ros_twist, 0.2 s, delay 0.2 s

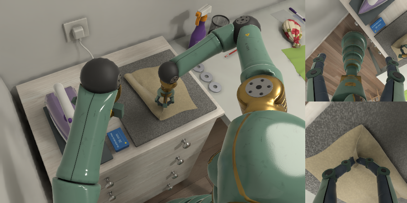R 276 -293 847, 0 0 -100, 97 24 0, 0, tips 0 -5 96, 0 5 95. L 357 -17 1108, 0 0 -100, 0 -100 0, 83, tips 0 50 96, 0 -49 97. Camera 216 251 1642, 10 -56 -82, -96 -27 6

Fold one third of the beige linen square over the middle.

right_twist: {linear: {x: -0.027, y: 0.000, z: -0.008}, angular: {x: 0.00, y: 0.00, z: -0.65}}
right_gripper: {position: 0.000}
right_thumb: {thumb_x: 0.000, thumb_y: 0.000, thumb_z: 0.000}
right_index: {index_x: 0.000, index_y: 0.000, index_z: 0.000}
left_twist: {linear: {x: 0.000, y: 0.000, z: 0.000}, angular: {x: 0.00, y: 0.00, z: 0.00}}
left_gripper: {position: 0.083}
left_thumb: {thumb_x: 0.000, thumb_y: 0.000, thumb_z: 0.000}
left_index: {index_x: 0.000, index_y: 0.000, index_z: 0.000}
